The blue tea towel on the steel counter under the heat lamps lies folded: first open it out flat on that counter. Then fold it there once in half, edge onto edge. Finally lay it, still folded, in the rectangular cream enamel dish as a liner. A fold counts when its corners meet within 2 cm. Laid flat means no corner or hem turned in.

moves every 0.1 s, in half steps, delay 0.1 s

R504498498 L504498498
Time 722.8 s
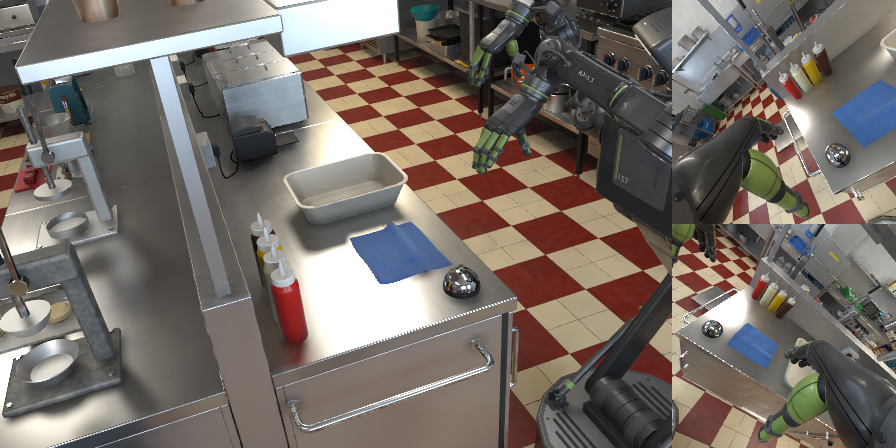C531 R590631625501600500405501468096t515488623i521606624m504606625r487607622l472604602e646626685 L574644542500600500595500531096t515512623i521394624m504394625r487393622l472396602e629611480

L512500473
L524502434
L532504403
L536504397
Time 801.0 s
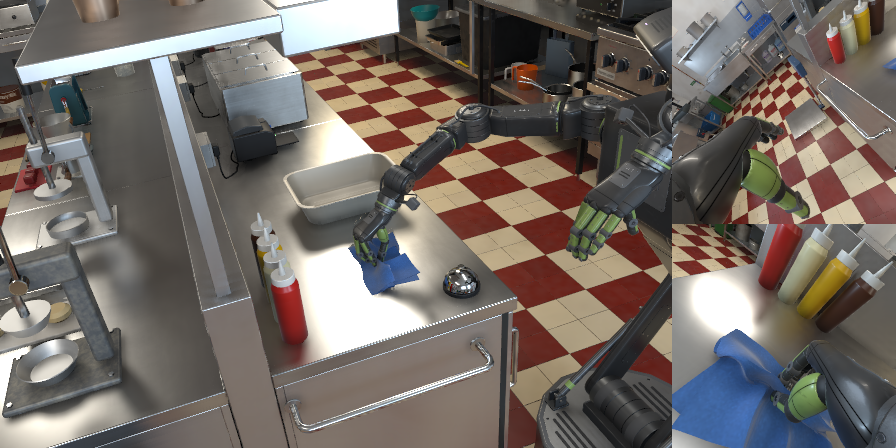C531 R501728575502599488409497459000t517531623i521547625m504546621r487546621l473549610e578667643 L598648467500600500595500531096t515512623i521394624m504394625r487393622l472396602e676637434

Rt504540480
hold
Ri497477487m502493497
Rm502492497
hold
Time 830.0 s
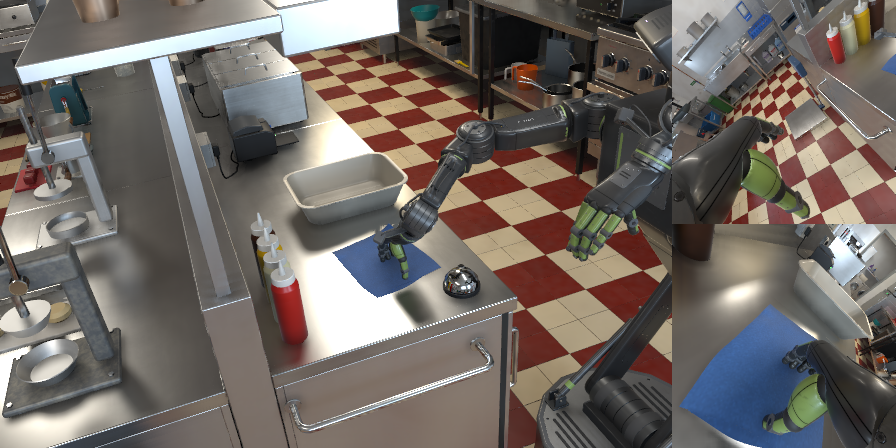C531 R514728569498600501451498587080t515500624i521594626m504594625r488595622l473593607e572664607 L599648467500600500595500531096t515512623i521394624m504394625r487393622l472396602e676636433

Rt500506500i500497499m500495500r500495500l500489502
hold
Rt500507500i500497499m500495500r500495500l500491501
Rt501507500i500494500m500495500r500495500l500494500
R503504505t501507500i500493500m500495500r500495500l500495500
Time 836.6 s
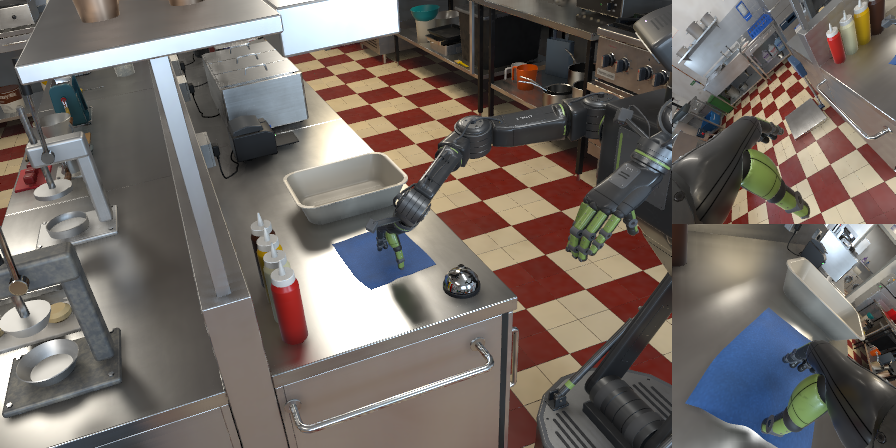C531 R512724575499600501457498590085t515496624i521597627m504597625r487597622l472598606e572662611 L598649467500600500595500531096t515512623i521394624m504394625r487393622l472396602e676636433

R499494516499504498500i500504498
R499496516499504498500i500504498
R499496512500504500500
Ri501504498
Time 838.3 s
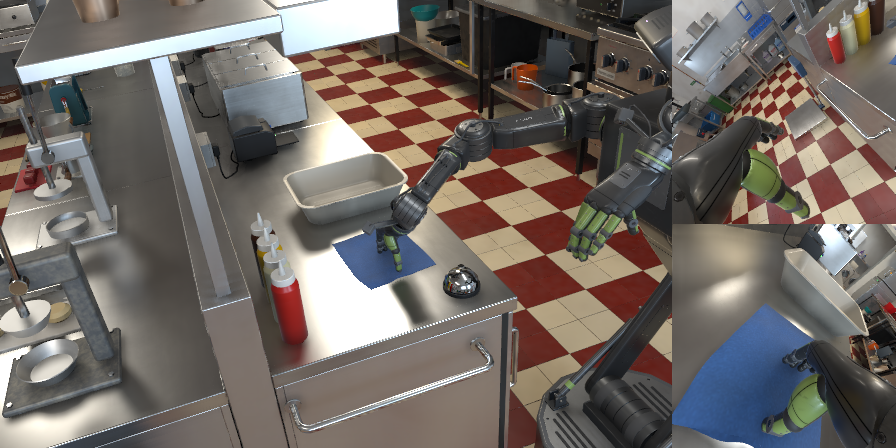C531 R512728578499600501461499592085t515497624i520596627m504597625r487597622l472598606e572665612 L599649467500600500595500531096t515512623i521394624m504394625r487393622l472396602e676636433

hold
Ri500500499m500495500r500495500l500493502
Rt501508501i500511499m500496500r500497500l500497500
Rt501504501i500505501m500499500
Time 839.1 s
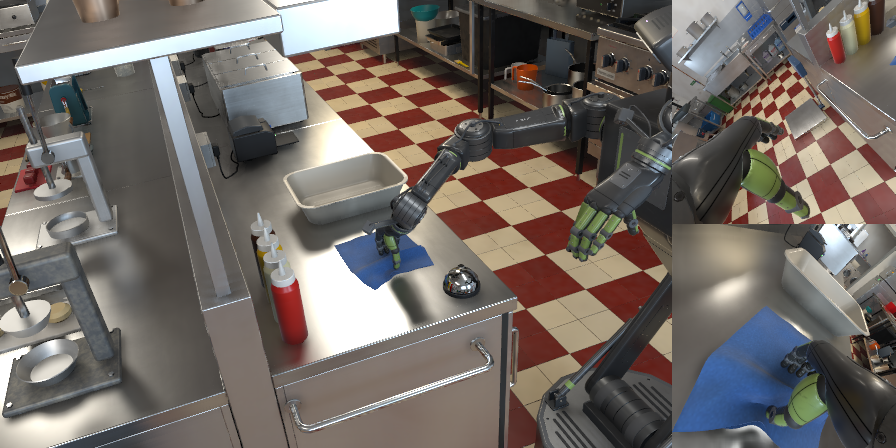C531 R512728578499600500461500592048t515519624i521582626m504582625r487585622l472587609e572665612 L599649467500600500595500531096t515512623i521394624m504394625r487393622l472396602e676636433

Rt502524491i500481496m500485498r500486500l500487500
Rt500504500i500488498m500488500r500484500l500484500
Rt499494504i500493499r500486500l500487500
Rt499491505i500496500m500495501r500491500l500492500
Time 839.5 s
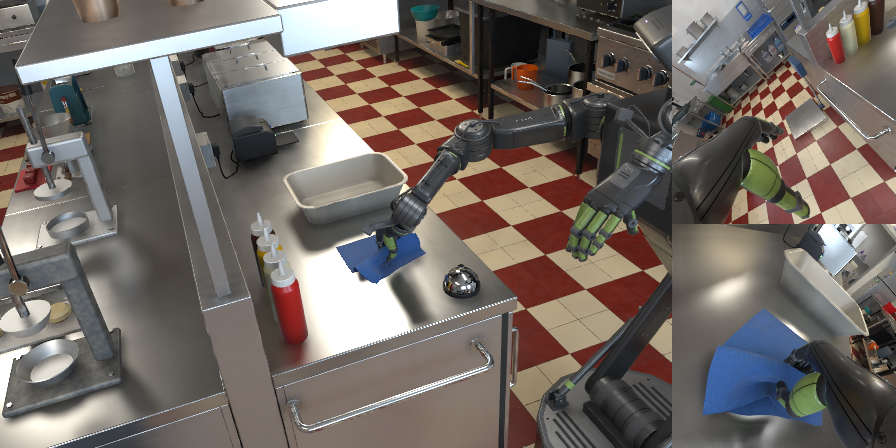C531 R511728579499600501461499592011t517543619i520569624m504569624r487571622l472572609e572665612 L598649467500600500595500531096t515512623i521394624m504394625r487393622l472396602e676636434

Rt499493503m500496501r500494500l500494500
Rt499494502r500496500
Rr500497500l500497500
Rt499495501i500501500m500498500r500498500l500498500
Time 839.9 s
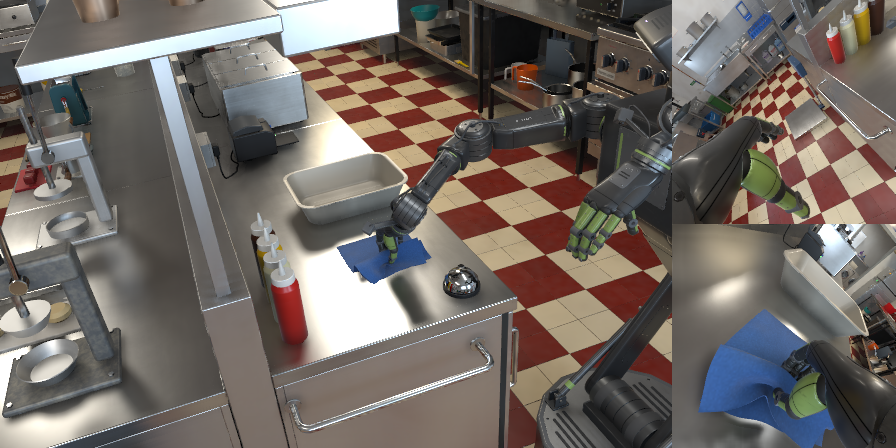C531 R511728579499600501461499592015t516535622i520566624m504565625r487563622l472565609e572665612 L598649467500600500595500531096t515512623i521394624m504394625r487393622l472396602e676636433

Rr500498500
R503504501t500505499i500496500m500496500
R503502501t502520493i500488497m500493498
R503500501t504532484i500481494m500489496l500499500
Rt505532483i500482493m500488495r500498500l500498500
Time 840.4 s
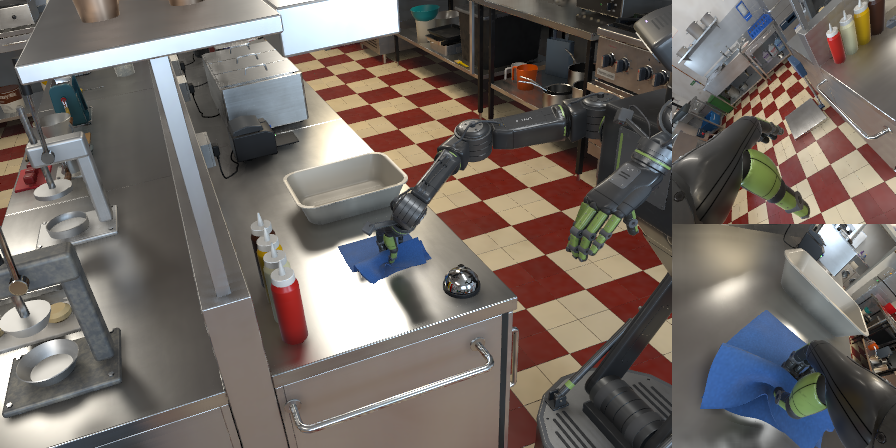C531 R511728578499600501461499592009t515539622i521563624m504562625r487561622l472564609e572665612 L598649467500600500595500531096t515512623i521394624m504394625r487393622l472396602e676636433

Ri499482493l500497500
Rt505524487i499483494m500490497r500497500
Rt505524486m501489496l501497500
Rt505525486i499482493m501488496r500497499
Rt505526485i499481492m501488495r500497499l500497500
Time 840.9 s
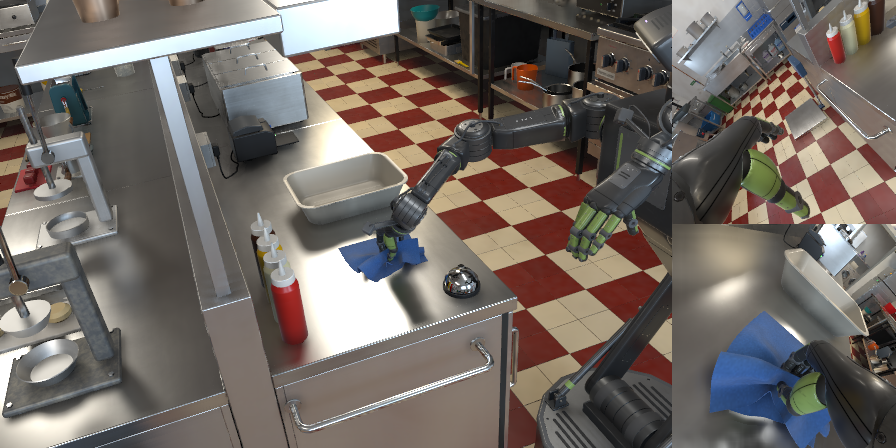C531 R512728578499600501461499592000t515546619i521560624m504559625r487559622l472560609e572665612 L598649467500600500595500531096t515512623i521394624m504394625r487393622l472396602e676636433

Rm500488495
Rt505527485m500487495r500497500l500498500
Ri499480492
hold
Rt505528484i498479492m501487494r501497499l500498500
Rr501496499
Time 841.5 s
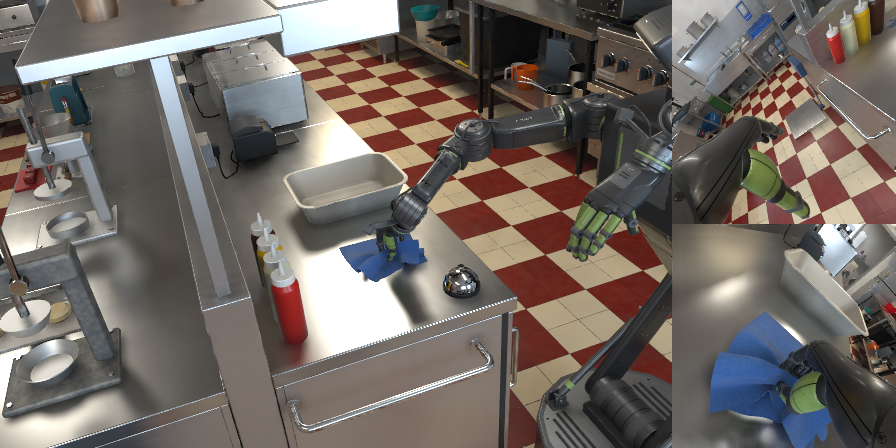C531 R512728578499600501461499592000t516546620i522561625m503558626r487557623l472557610e572665612 L599649467500600500595500531096t515512623i521394624m504394625r487393622l472396602e676636433

R502502504t504528483i497478491m501486494
Rt504529483r500496499l501498500
hold
Rt505530482i499477490m502486493r500496499
hold
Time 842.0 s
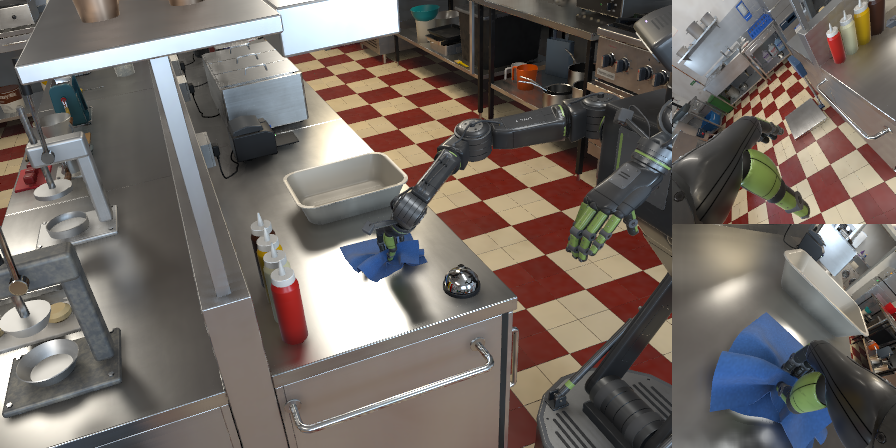C531 R511728578499600501461499592000t515546621i520561625m502558626r487556623l472555610e572665612 L598649467500600500595500531096t515512623i521394624m504394625r487393622l472396602e676636433

hold
Ri493478491l500499499
Ri492479491m502485493
Ri495477490
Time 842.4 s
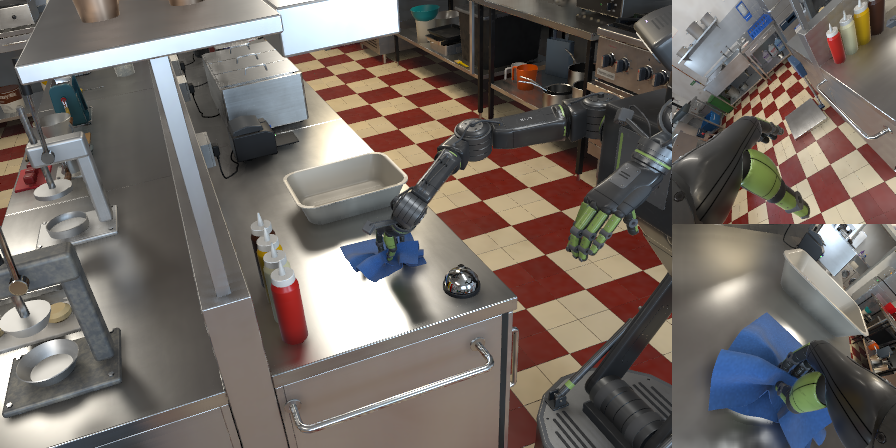C531 R511728578499600501461499592000t516546621i520561625m502557626r487555623l472554609e572665612 L598649467500600500595500531096t515512623i521394624m504394625r487393622l472396602e676636433

hold
hold
R502500504t504530482l500499500
R502488504
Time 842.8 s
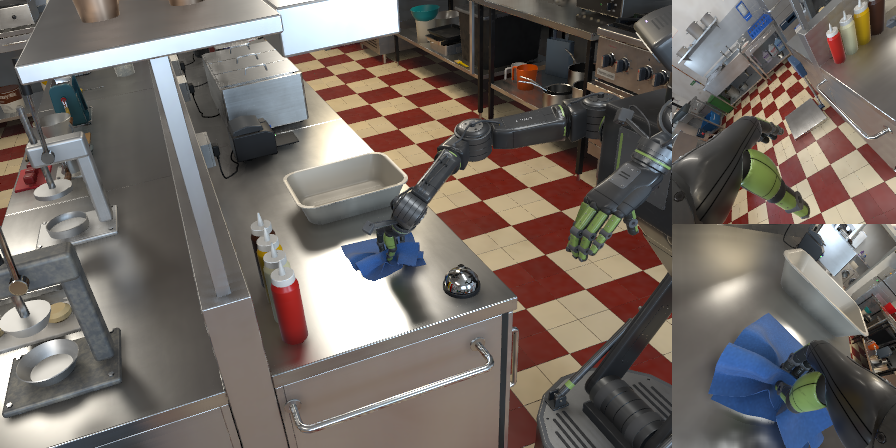C531 R512728578499600501461499592000t517546621i522561626m503557626r487554623l472554609e572665612 L598649467500600500595500531096t515512623i521394624m504394625r487393622l472396602e676636433

R502474504e498482501
R501462506r501497499e497476503
R500458509i497475489e499478507 Le498498501
R499452512e500478509
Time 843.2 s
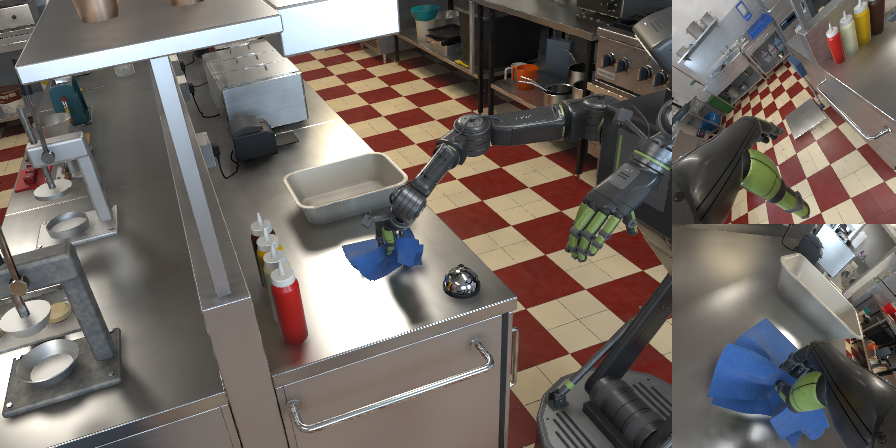C531 R511723579499600501461499592000t518546621i523561626m503557626r487554622l472553609e572661613 L598649467500600500595500531096t515512623i521394624m504394625r487393622l472396602e676637434

R497448512e501472506
R498452514t502530481
R497450512r500497499
R502468508
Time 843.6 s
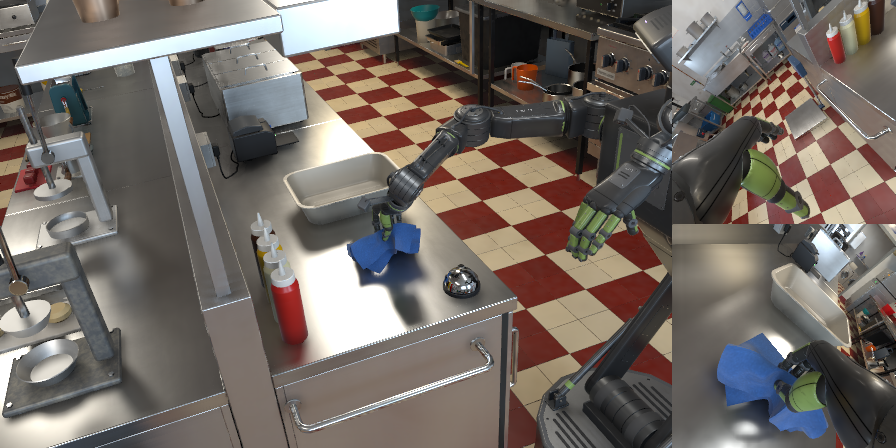C531 R510712582499600501461499592000t520546621i525561626m503557626r488553622l472553609e572656615 L598649467500600500595500531096t515512623i521394624m504394625r487393622l472396602e676636434

hold
hold
hold
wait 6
R501460511506492504500
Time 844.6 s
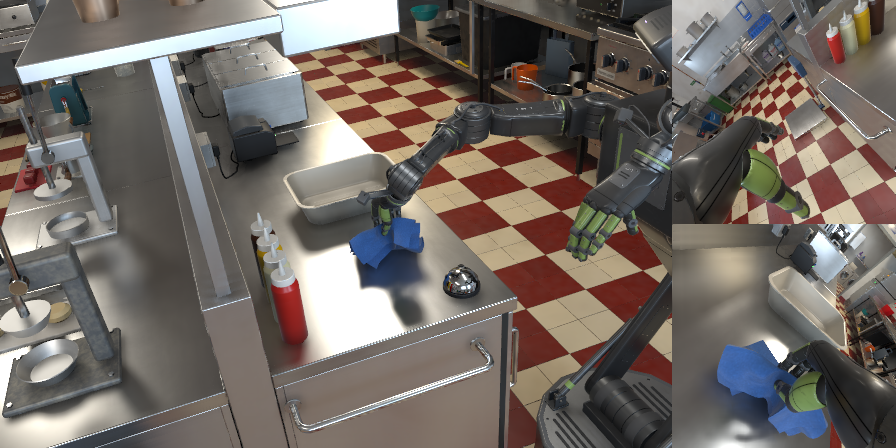C531 R510710582499600501461499592000t520546621i525561626m503556626r487553622l472553609e572654616 L598649467500600500595500531096t515512623i521394624m504394625r487393622l472396602e676636434

R498424519512484508500
R498408523515482508500
R498414525515482508500
R495424533515478508500m502486493e509458529
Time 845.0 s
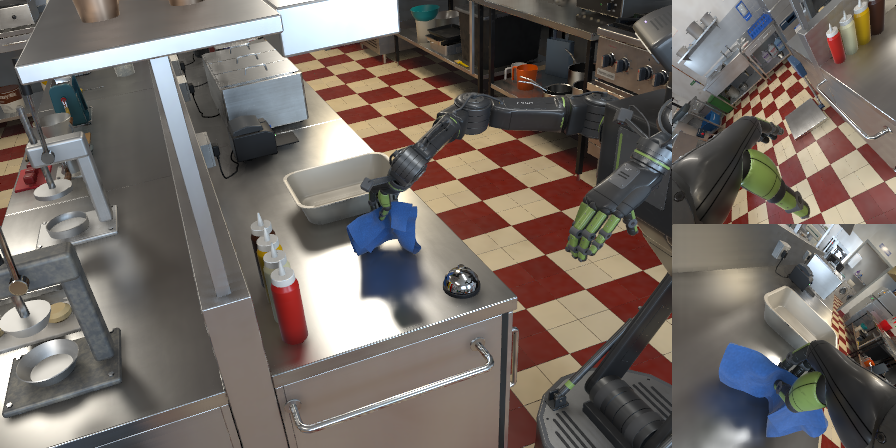C531 R509697585495600508453490588000t520546621i525561626m503556626r487553622l472553609e573648620 L598649467500600500595500531096t515512623i521394624m504394625r487393622l472396602e676636434

R491434542513474509500e514460544
R485446553510470508500
R482456561509468509500
R481460564507466510500
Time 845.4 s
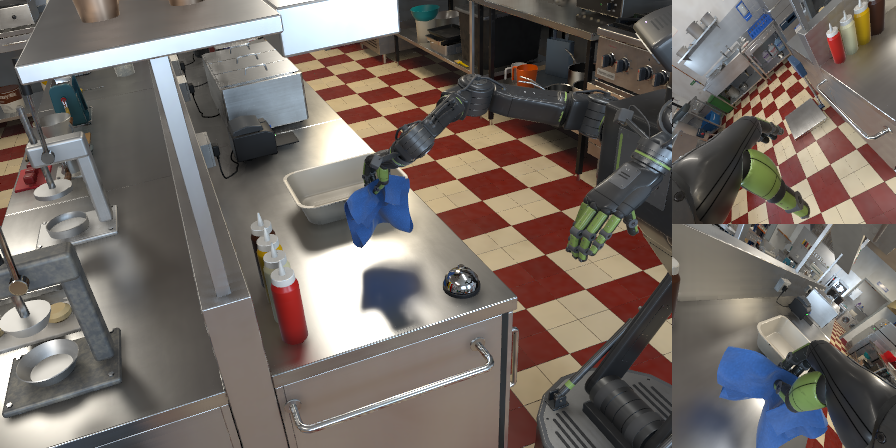C531 R507684592487598515440480578000t520546621i526561626m504556626r487553622l472553609e576640630 L598649467500600500595500531096t515512623i521394624m504394625r487393622l472396602e676636434

R481462564507466510500
R481464564509466509500
R480464567510466511500e536498572
R478468567507466510500e539502570
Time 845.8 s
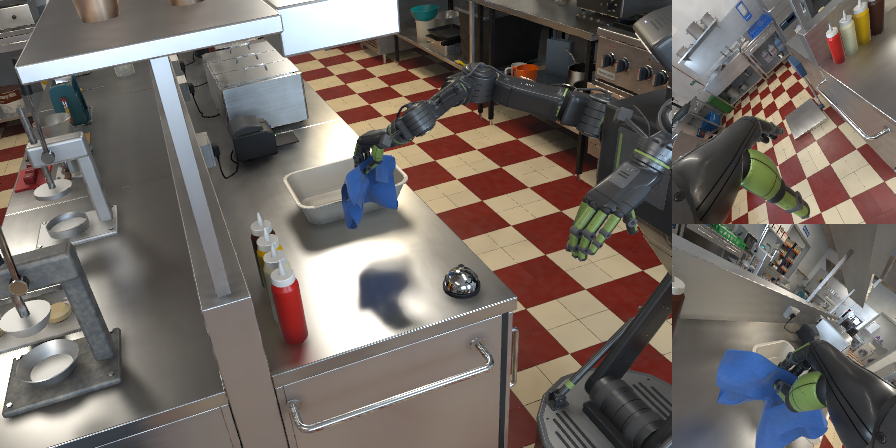C531 R502676605476596516425471559000t520546621i526561626m504556626r487552622l472553609e582639646 L598648467500600500595500531096t515512623i521394624m504394625r487393622l472396602e676636434

R477474568507466510500e540510567
R475482569504466509500
R473488570502464508500
R469494572500464509500
